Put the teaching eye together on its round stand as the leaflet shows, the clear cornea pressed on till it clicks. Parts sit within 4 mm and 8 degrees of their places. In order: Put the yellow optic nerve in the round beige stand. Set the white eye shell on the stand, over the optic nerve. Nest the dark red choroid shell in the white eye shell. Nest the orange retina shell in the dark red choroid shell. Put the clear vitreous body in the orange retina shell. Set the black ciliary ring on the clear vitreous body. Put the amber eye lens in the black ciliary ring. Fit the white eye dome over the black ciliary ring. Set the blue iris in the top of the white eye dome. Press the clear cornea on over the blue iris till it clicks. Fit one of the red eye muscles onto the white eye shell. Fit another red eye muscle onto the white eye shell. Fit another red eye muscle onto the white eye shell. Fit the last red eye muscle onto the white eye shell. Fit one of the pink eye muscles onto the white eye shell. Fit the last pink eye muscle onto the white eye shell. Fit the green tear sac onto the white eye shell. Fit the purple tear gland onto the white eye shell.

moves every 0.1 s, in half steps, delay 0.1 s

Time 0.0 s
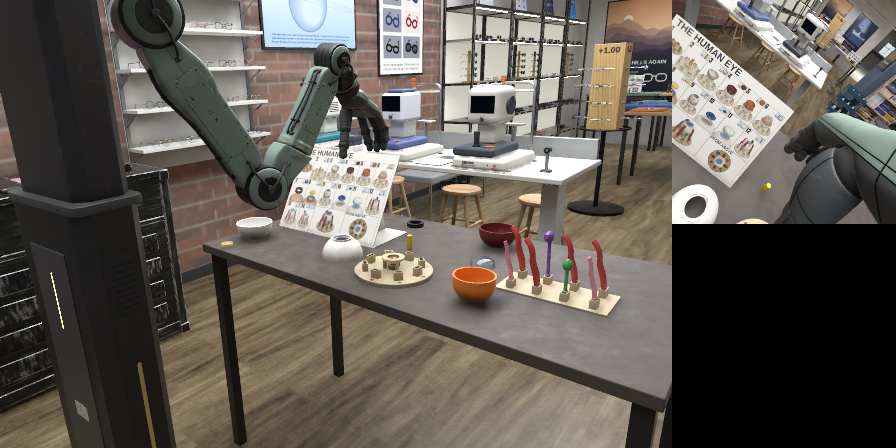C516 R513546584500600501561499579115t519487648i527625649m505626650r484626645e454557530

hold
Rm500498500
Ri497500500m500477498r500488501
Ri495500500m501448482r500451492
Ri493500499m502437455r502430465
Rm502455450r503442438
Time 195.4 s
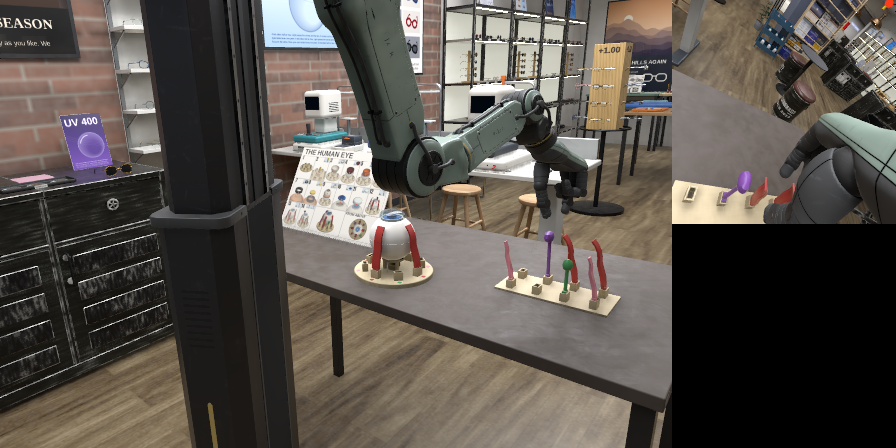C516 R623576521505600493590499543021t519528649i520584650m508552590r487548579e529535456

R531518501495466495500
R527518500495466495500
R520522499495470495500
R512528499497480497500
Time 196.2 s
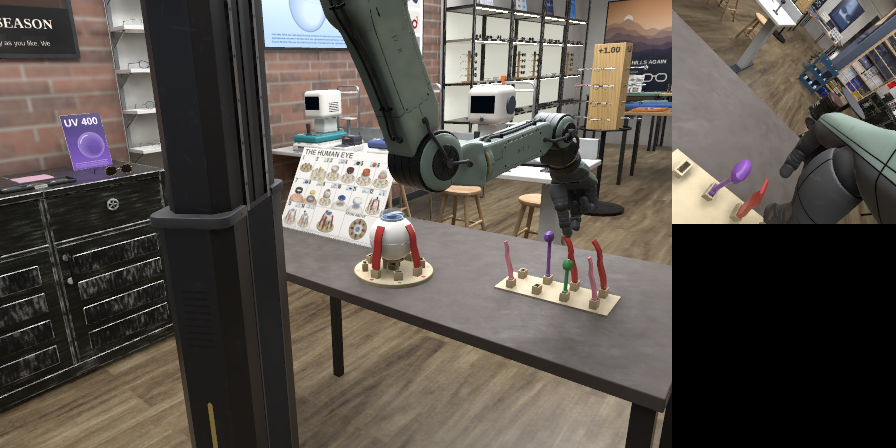C516 R632590521513599489567499574021t519528649i520584650m508552590r487548579e535533456

R498540500500500498500
R498524500
hold
hold
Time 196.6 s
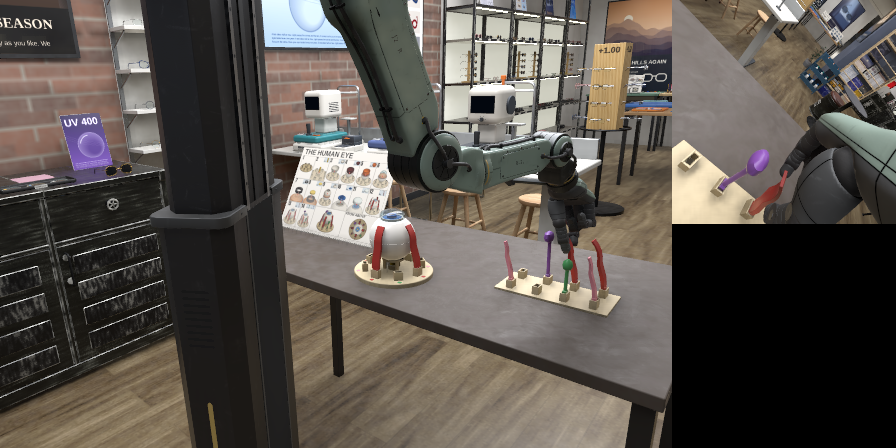C516 R632596521514598489567499574021t519528649i520584650m508552590r487548579e535533456

R500500498t500502500i500498500
R499504496t500506500i500494500
hold
Rt500505500i501494500
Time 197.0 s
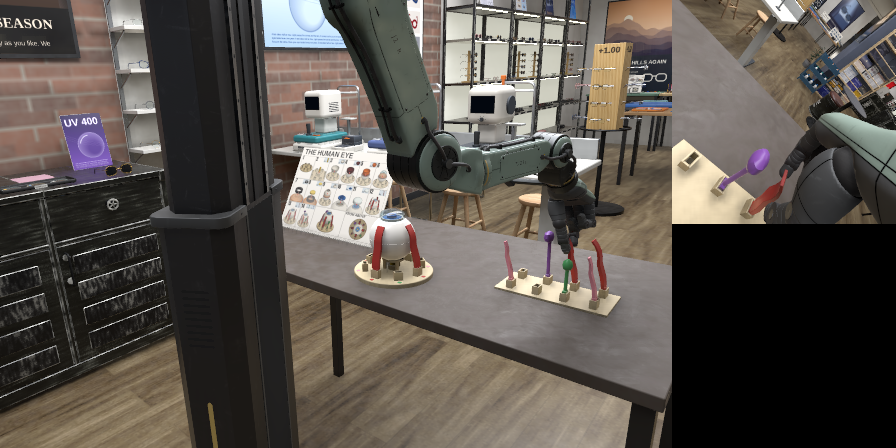C516 R631597521514598489567499574016t519532649i520581650m508552590r487548579e535533456

Rt500504500i501494500
Rt500504500i501494500
Rt500504500i500494500
Rt500502499i500497499
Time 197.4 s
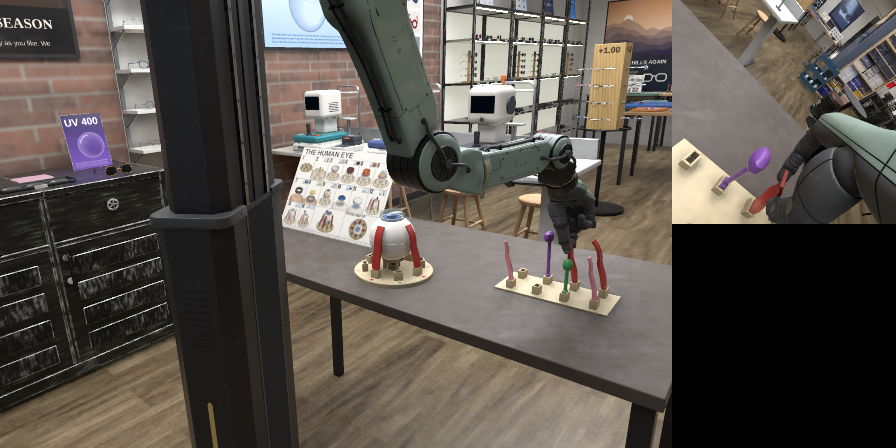C516 R631597521514598489567499574008t519536649i521575651m508552590r487548579e535533456

Rt501507498i501492497m500500498r500500498
Rt501513496i502487495m500499496r500500496
Rt501515496i502486496
R500496500t501515496m500500496r500500496
R500482500i502486496m500500496r500500497
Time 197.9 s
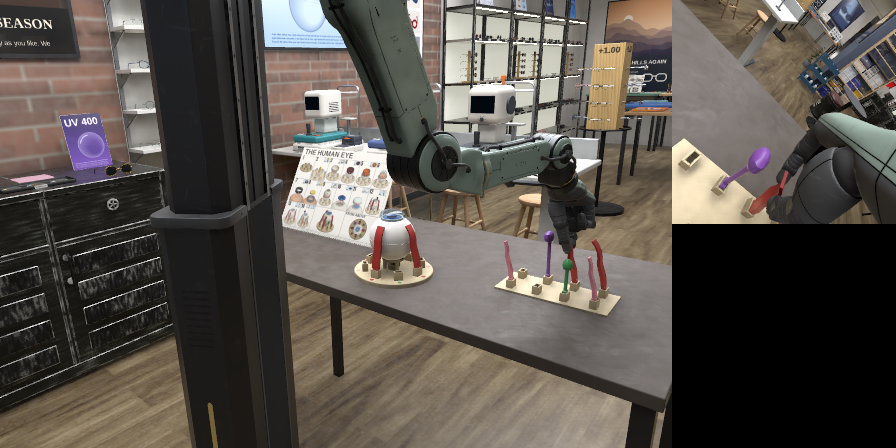C516 R632597521514598489567499574006t519537648i521573650m508551586r487548576e535533456

R498466500m500500496r500500497
R498460499m500500496r500501497
R500466498
R500480500t502515496m500500496r500501497
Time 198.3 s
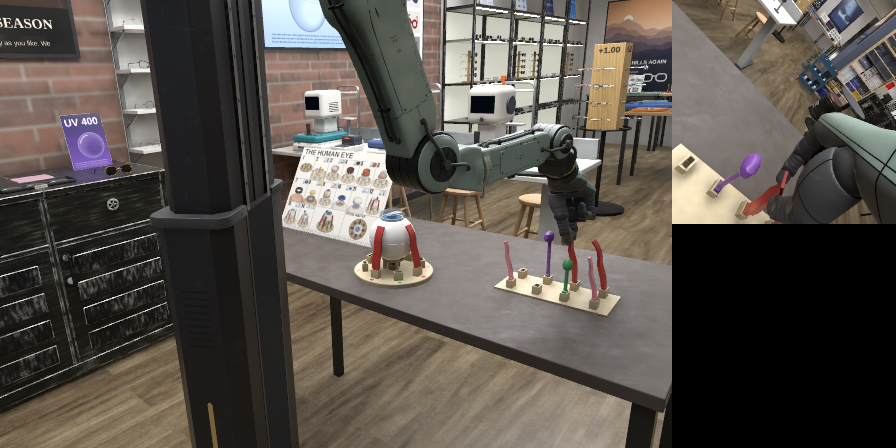C516 R631590521514598489567498574006t519537648i521573650m508552581r487549571e534534455

hold
Rm500501497r500501498
hold
R500494500500498500500m500502498r500502499
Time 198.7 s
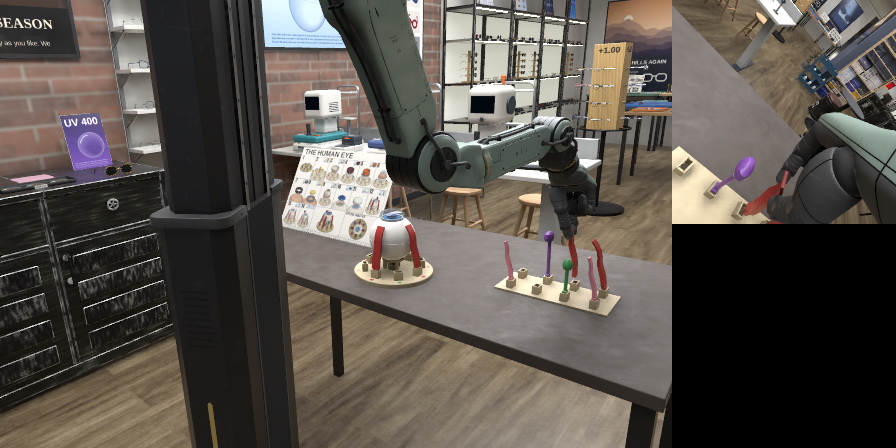C516 R631588521514598489567499574006t519537648i521573650m508553577r486550569e534534456

R500470500500490500500
R499444502500480500500
R497426505500470500500
R496416507498464500500
